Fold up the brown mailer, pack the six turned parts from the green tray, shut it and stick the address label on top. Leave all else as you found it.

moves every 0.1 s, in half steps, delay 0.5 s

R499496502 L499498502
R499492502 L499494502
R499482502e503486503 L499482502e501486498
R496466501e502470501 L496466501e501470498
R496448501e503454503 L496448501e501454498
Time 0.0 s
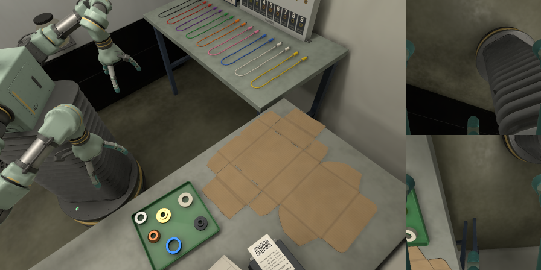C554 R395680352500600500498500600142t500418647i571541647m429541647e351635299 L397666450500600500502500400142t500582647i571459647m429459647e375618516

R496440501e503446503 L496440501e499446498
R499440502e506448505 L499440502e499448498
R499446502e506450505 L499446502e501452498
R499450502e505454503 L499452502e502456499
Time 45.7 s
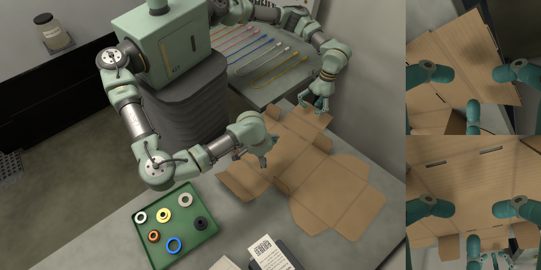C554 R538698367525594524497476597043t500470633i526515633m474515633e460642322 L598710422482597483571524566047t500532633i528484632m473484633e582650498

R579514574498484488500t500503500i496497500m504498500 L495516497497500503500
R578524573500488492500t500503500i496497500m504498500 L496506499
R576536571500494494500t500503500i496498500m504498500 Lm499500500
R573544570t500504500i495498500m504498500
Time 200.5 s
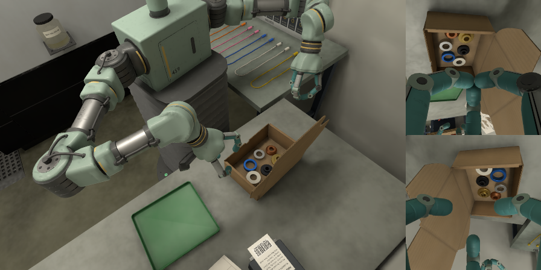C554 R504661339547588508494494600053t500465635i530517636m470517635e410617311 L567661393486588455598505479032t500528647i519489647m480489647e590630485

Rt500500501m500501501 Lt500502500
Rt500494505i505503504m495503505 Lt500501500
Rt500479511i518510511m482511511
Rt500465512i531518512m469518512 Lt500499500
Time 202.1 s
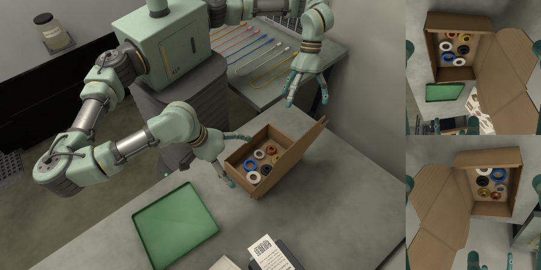C554 R504661339547588508494494600142t500418647i571541647m429541647e410617311 L567661393486588455598505479142t500582647i571459647m429459647e590630485

R545498463t500505500i490494500m511494500 L530500447494500495500t500495500i490506500m509505500
R538504468495500497500t500506500i490494500m511494500 L524506455496502495500t500494500i490505500m509505500
R528516475498498499500t500507500i490494500m510494500 L519516467t500493500i490505500m509505500
R520524484t500508500i490494500m510494500 L514524477t500492500i490506500m509505500
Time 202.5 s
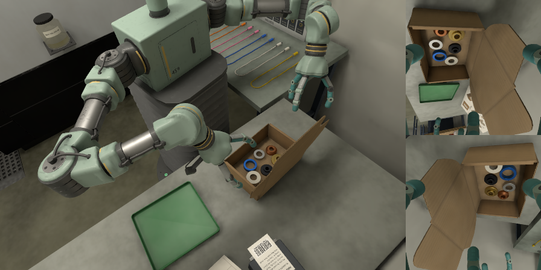C554 R510660334549587505494497600124t500431647i561535647m439535647e415617311 L571660386488587452598502480124t500570647i561465647m439465647e590630480

R508534493t500508500i490494500m510494500 L507534489t500492500i490506500m509505500
R504540501t500508500i491495500m504497500 L499540496t500492500i492505500m510506500
R501542504500502500500t500508500i496498500m504497500 L496542501500498500500t500492500i496502500m504502500
R499538504500504500500t500509500i497498500m503498500e504520501 L496540501501496502500t500492500i497502500m504503500
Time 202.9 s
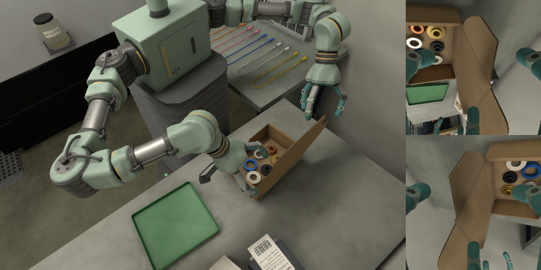C554 R519660326551586501495501600102t500438646i550529647m451528647e421617310 L577660376491586450598499480103t500563647i549472647m449471647e590630472

R499532502502504499500t500503500i495497499m505497499e504512501 L497532503499494502500t500494500i499500500m501501500
R498522501502504499500t500514498i479488494m520489494e504508501 L499522502t500497499i493504498m508505498
R496514501t500505500i499500500m501500500e504510501 L499512502t500497500i499501500m502501500
Rt500501500i502502501m498501501 L498502501t500496499i496503499m505503499
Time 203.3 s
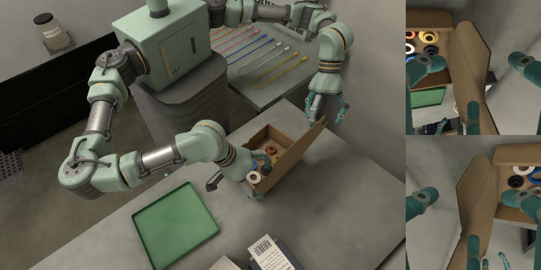C554 R522667324552586501494502600077t500448646i537521647m462522647e423622310 L579667372491586449598498479077t500552647i537479647m461478647e589635470

Rt500498501i510506503m491505503 Lt500489498i490506497m510506497
R499496502m495503501 Lt500498500i499500500m501500500
Lt500500501i504497501m496497501
hold
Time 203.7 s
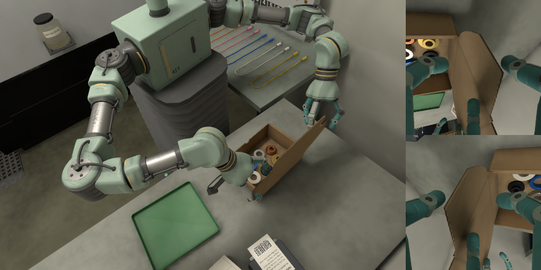C554 R523673324551586501497501600052t500459646i526515644m473516644e423624310 L579673373491586449598499482066t500545647i534481646m466480646e589638471

hold
Lm498499500
L499496502
hold
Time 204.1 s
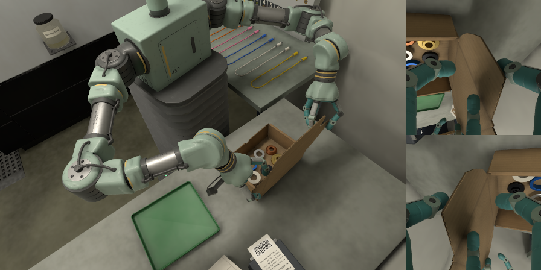C554 R522673324552586501497501600063t500459646i534520647m466519647e423624310 L579673372492585449598499482052t500537645i528484645m472484645e589638471

hold
R501496502502506499500 L499496502501494504500
R499496504506512500500 L497498505502488508500
R500498506511520501500 L497498505503480511500
R498498509513526500500 L495498506502476512500
R499498511511530497500 L493496504499470511500
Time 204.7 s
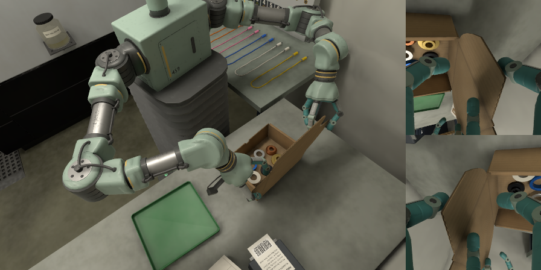C554 R522673324552586501497501600065t500459646i535520647m465520647e423624310 L579673372492585449598499482065t500541647i535480646m465479647e589638471

R498496513507532494500 L489496505496468507500
R498498515504534493500 L485496505495466506500
R499496517502534493500 L483496505495466504500
R499496517502534493500 L484496503493466504500m499501500
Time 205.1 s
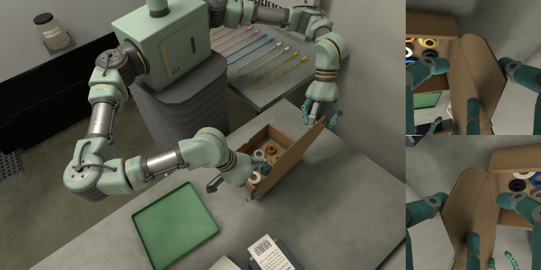C554 R523673325551586501503497600065t500459646i535520647m465520647e423624311 L579673373491586449599503488065t500541647i535480646m465479647e589638471

R501496516502534493500t500501500 L484496501491468505500
R501496516503534491500t500502500m498499500 L484496501491468505500t500499499
R503496516505534488500 L484496501491468505500t500498499m497502500
R503496516505532488500m497498501 L483496499490468507500
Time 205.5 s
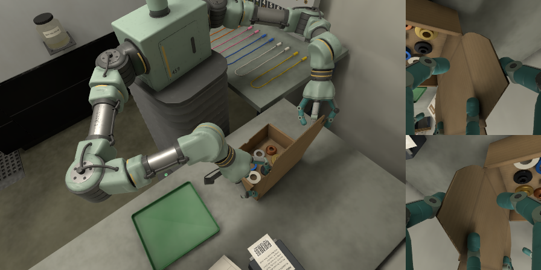C554 R523673327554584494525491596065t500459647i535520647m466521646e424627311 L577673374498584447599509510065t500541647i535480646m466479647e588641473

R505496515507532489500t500503500m496498501 L482494497490468507500m496502500
R505496517509532489500e524510503 L482494497490468509500t500497500
R507496517509530489500m496499500e524510503 L482494497491470511500
R507496515507526489500t500503500m496500500e521506502 L484496496491474511500t500496500m497500501
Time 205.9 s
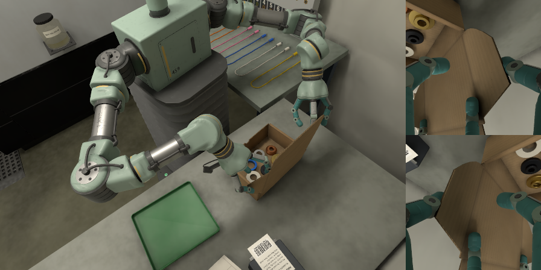C554 R523672329555582483545488589065t500458647i535520647m467521646e426628311 L575673374507582443595513530065t500542647i535480646m467479646e587643473

R505496511506518492500 L489496497492482509500
R502496508505510494500 L491496498495490506500
L496496499499496502500m498499500
Rm497502501 Lm498498500
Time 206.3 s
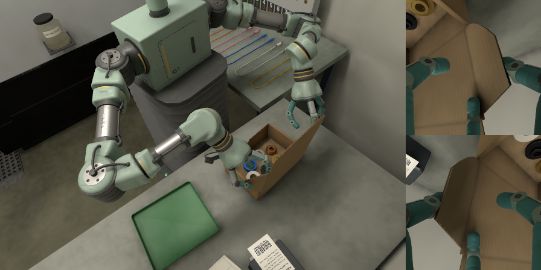C554 R524672331557579476559481579064t500459647i535520647m466519647e429630311 L573672373514579440587518545065t500542646i535480646m466481646e587645472

hold
R499498502
R499498502500502500500m499502500
R502496506504504501500 L494496500502496506500m499499500
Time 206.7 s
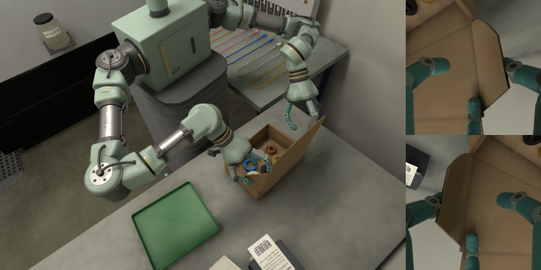C554 R525672333558577472567475570064t500460647i535520647m464519647e432631312 L571672372517577439580526555064t500540647i535480646m464481647e586648470

R503494510511506503500 L489494499503494510500
R505492517518508503500 L482492497507490517500m500499500
R507490523525510505500m500501500 L476490497509490522500
R512490532527508507500t500502499 L467488493512492526500m501500500
R515490535527502507500m501500500 L462488491512498526500
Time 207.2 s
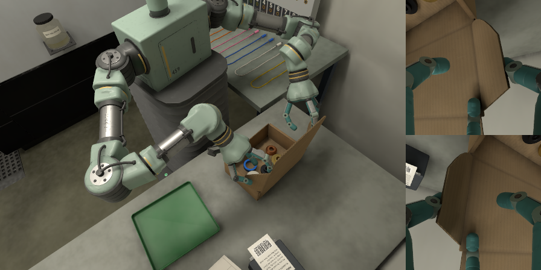C554 R525671333558577472567474569065t500460647i535520647m463520647e431631312 L571671372518577439579526555065t500540647i535480646m464480647e586648470

R520490538525498507500m501499500 L458490485511502524500
R523490535523494506500 L461490482510506520500e497488461
R521492527518494505500t500504499 L468492483509506516500t500496499e496492466
R516494520514496504500 L478492488506504513500
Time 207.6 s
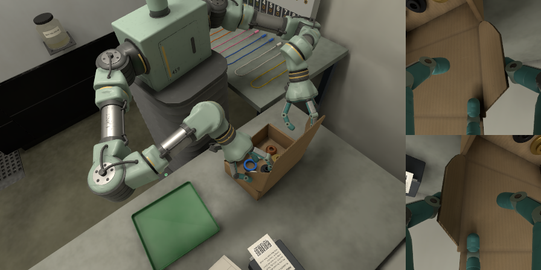C554 R526671336554581479572468562066t500459647i535520647m464521647e435631312 L568671372512581443573532561066t500541647i535480646m464479647e586647466

L486496494
Rt500504500 Lt500496499
hold
hold
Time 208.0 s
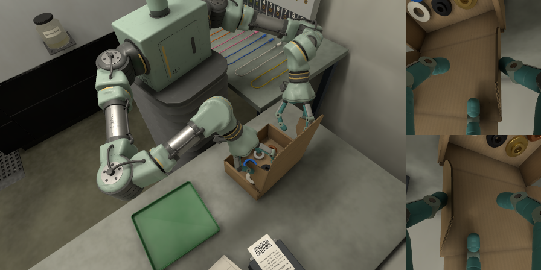C554 R530670342551586492573462558066t500458647i535520647m464521647e440632313 L561670369500586449569537563066t500542647i535480646m464479647e585645459

Lt500497500
R496498501498500499500 L499498504499500498500
R487498500493502498500 L505498511496500495500
R475500495486506496500t500503499 L515500521494498487500
